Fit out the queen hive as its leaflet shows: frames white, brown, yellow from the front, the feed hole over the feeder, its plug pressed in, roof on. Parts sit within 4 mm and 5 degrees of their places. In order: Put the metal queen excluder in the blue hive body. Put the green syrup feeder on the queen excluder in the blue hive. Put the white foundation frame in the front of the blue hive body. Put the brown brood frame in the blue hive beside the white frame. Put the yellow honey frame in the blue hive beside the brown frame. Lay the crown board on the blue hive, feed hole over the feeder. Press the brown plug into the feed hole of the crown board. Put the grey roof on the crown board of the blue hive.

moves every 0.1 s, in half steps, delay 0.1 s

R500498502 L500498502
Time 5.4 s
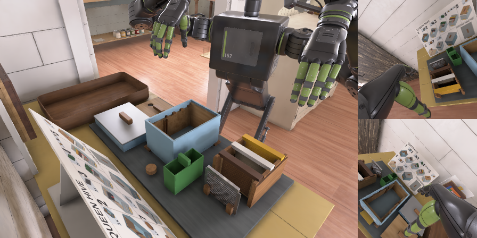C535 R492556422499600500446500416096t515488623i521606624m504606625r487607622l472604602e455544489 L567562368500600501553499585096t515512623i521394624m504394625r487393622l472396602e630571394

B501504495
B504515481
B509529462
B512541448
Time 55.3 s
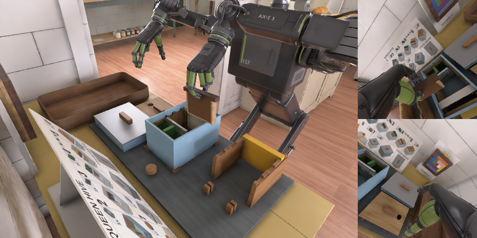C535 R468578455500600501425500434096t515488623i523606624m506606625r490540566l479539560e476547546 L509579396508599491574500567016t515468625i524438625m507438625r490457556l478458551e586535371

L474496546e452492536
L487498524e476496519
hold
hold
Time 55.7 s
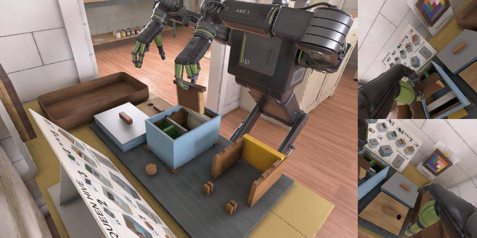C535 R468578455500600500425500434096t515488623i523606624m506606625r490540566l479539560e476547546 L502579407510599489574500567016t515468625i524438625m507438625r490457556l478458551e575533379

hold
L504498499500500500500
hold
hold
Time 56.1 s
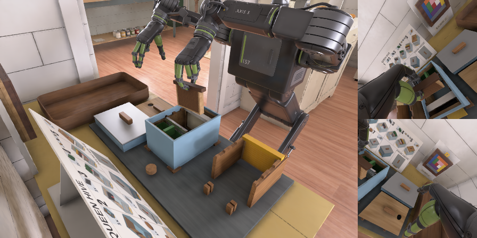C535 R468578455500600501425500434096t515488623i523606624m506606625r490540566l479539560e476547546 L502579407510599489574500567016t515468625i524438625m507438625r490457556l478458551e575533379

L504498497
hold
L504498499
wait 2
L504516499498502500500
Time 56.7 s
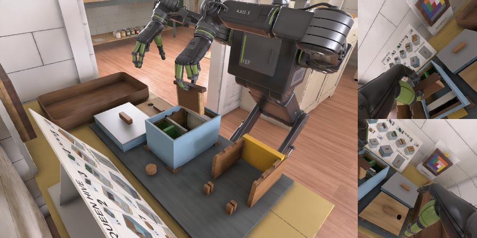C535 R468578455500600501425500434096t515488623i523606624m506606625r490540566l479539560e476547546 L502579406510599489574500567016t515468625i524438625m507438625r490457556l478458551e575533378

L504534497496502499500
L504542497
L502538500498500500500
L500526502
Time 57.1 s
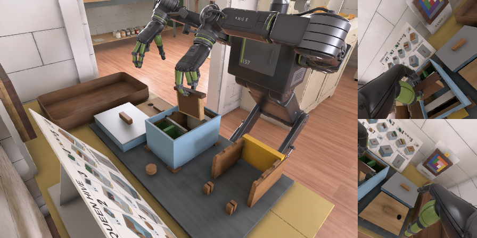C535 R468578455500600501425500434096t515488623i523606624m506606625r490540566l479539560e476547546 L502585406511599487575500567016t515468625i524438625m507438625r490457556l478458551e574535378

L499516504503500504500
L505524495509500509500
L514536486514500512500
L518542482517500510500
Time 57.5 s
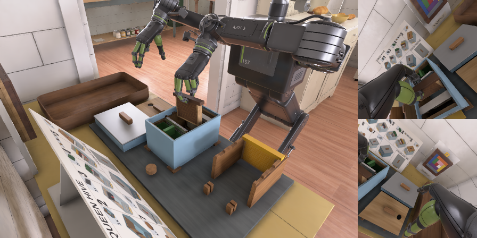C535 R468578456500600500425500434096t515488623i523606624m506606625r490540566l479539560e476547546 L502591406508599490575501566016t515468625i524438625m507438625r490457556l478458551e574539376

L514542484519500504500e528532470
L507540491518500496500e512526484
L502536498513500492500
L500528500
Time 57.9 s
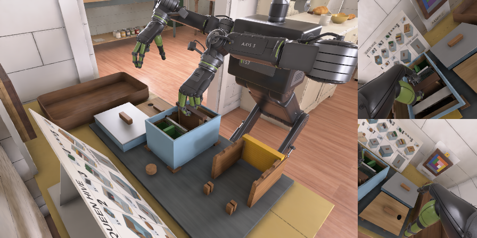C535 R468578455500600501425500434096t515488623i523606624m506606625r490540566l479539560e476547546 L504601404505600503575494566016t515468625i524438625m507438625r490457556l478458551e580546369

L502522500
L504516499500500500500
L504512499
hold
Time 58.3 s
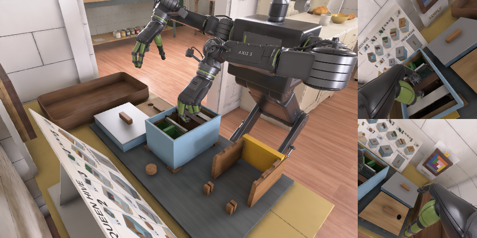C535 R468578455500600500425500434096t515488623i523606624m506606625r490540566l479539560e476547546 L504607404507600505575491566016t515468625i524438625m507438625r490457556l478458551e579550369

hold
hold
L502498500
Lt502491498i500504499m499504499
Lt501497499i500501499m500501499
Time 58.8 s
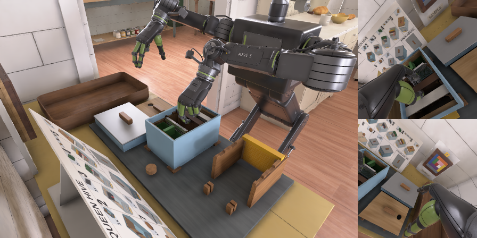C535 R468578455500600501425500434096t515488623i523606624m506606625r490540566l479539560e476547546 L504608404507600505575491566016t515468625i524438625m507438625r490457556l478458551e579550369

Lt500501500i500499500m500499500
Lt499503500i500497500m500497500
Lt500503500i500497500m500496500
hold
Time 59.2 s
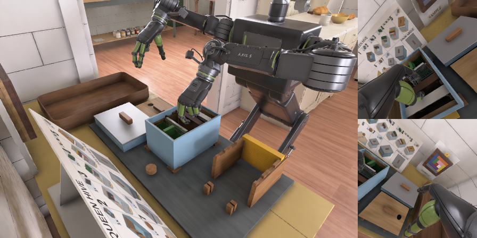C535 R468578455500600501425500434096t515488623i523606624m506606625r490540566l479539560e476547546 L504608404507600505575491566020t515471625i524435625m506435626r490457556l478458551e579550369

Lt500502500m500499500
Lt500502500
Lt500503500
hold
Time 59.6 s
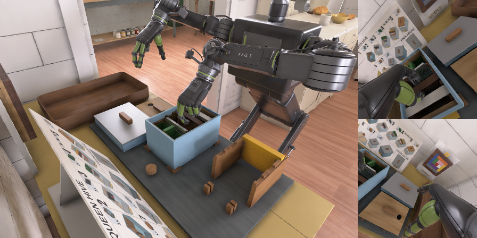C535 R468578455500600501425500434096t515488623i523606624m506606625r490540566l479539560e476547546 L504607403507600505575491566023t515471624i524434625m507433626r490457556l478458551e579550369

hold
L508478499
L515460494t500503501
L538454481498500502500r500501502l500500501
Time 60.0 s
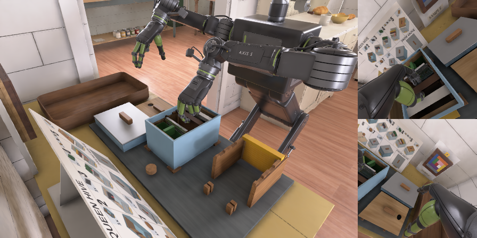C535 R468578455500600501425500434096t515488623i523606624m506606625r490540566l479539560e476547546 L504605403507600505575491566025t515473624i524434625m507434626r490457556l478458551e579550369

L560460466497500504500t500499500r501503503l500500503
L577472456497498504500r500501505l500501504e580486467
L584486451497498504500r500501504l501502505e591494468
L584496451497500504500l501501503e597504471
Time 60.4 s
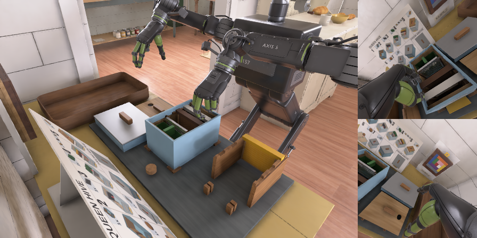C535 R468578455500600500425500434096t515488623i523606624m506606625r490540566l479539560e476547546 L518598396504600503574495567025t515473625i524434625m507434626r490460560l478459555e592546363

L585500453497500504500r500499504
L587498452495500507500l500500502
L587498452495500507500r500500502
L585500453497498504500r500500502
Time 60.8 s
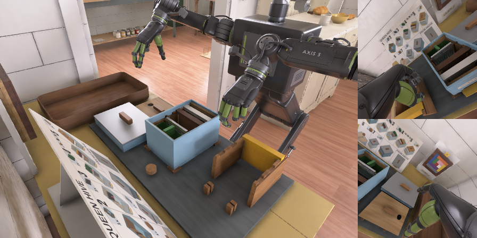C535 R468578455500600500425500434096t515488623i523606624m506606625r490540566l479539560e476547546 L536598385499600500574501567024t515473625i524434625m507434626r490459564l478460558e615549358

L583502453497498504500
L577510456497500504500r500500501l501501501
L566518461497500504500
L543526476
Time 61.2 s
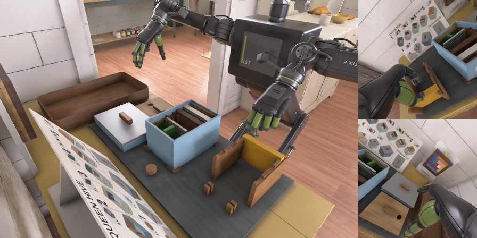C535 R468578455500600500425500434096t515488623i523606624m506606625r490540566l479539560e476547546 L553599374495600497574506567024t515473625i524434625m507434626r490459566l479461559e641556359

L519528491498500500500
L506518497
hold
hold
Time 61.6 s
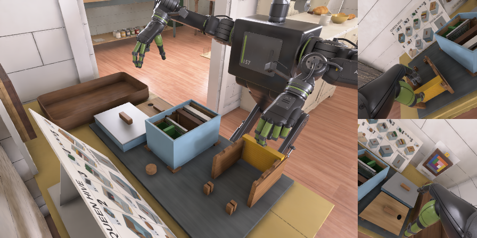C535 R468578455500600501425500434096t515488623i523606624m506606625r490540566l479539560e476547546 L557604372494600496574507567024t515473625i524434625m507434626r490459566l479461559e650560361

hold
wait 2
L498498502
hold
hold
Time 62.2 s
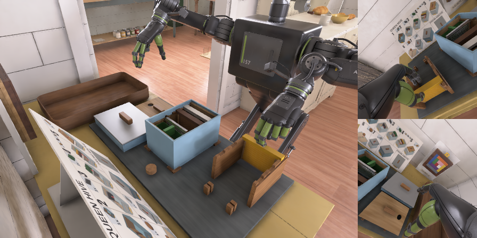C535 R468578455500600501425500434096t515488623i523606624m506606625r490540566l479539560e476547546 L557604372494600496574507567024t515473625i524434625m507434626r490459566l479461559e649560361

hold
L500510500t500503500i500497500m500497500
L500522500e498500500
L500526500
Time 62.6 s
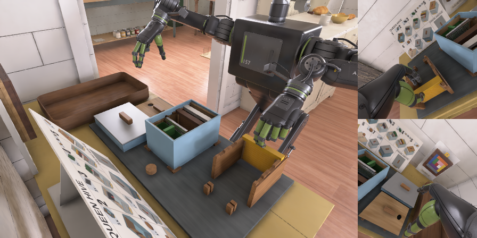C535 R468578455500600501425500434096t515488623i523606624m506606625r490540566l479539560e476547546 L556606372495600496574507567027t515474625i524432625m507432626r490459566l479461559e649560361

L500524500
L500516500
L500508500
hold
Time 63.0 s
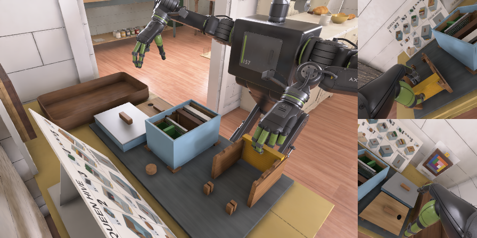C535 R468578455500600501425500434096t515488623i523606624m506606625r490540566l479539560e476547546 L556610372495600496574507567030t515476625i524431625m507431626r490459566l479461559e649561361

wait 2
Lt500493500i500505500m500506500
hold
Lt500494500i500505500m500506500
Lt500495500i500505500m500506500
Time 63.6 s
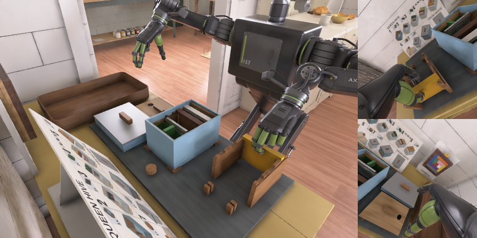C535 R468578455500600501425500434096t515488623i523606624m506606625r490540566l479539560e476547546 L556611372495600496574507567021t515471625i524435625m507435626r490459566l479461559e649561361

Lt500500499i500505500m500503500
Lt500498499i499501500m500502499
L502500502t500492498i499502499m499503498r500500499l500500499
Lt501487497i499503499m499505498r500500497l500500497
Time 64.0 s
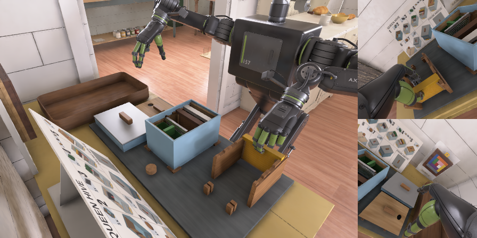C535 R468578455500600501425500434096t515488623i523606624m506606625r490540566l479539560e476547546 L556611372494600496574507567018t515471625i524438626m507438626r490459566l479461559e649561361

Lt501486496i499505498m500506497l501500497
Lr500500497
Lr500500497l501499498
Lt501489497l501500498
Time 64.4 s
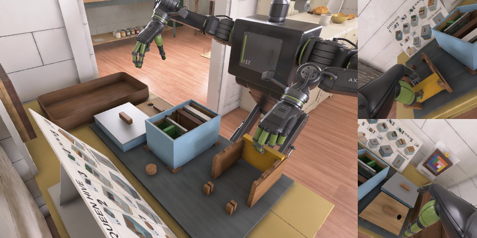C535 R468578455500600501425500434096t515488623i523606624m506606625r490540566l479539560e476547546 L556611372495600496574507567015t515468624i523438625m507438625r490460562l479461556e649561361

Lr500500497l500500498
Ll500500498
Lr500499497l500500498
L500488500
L500474500m499506498r500499498l500499499
L500452500
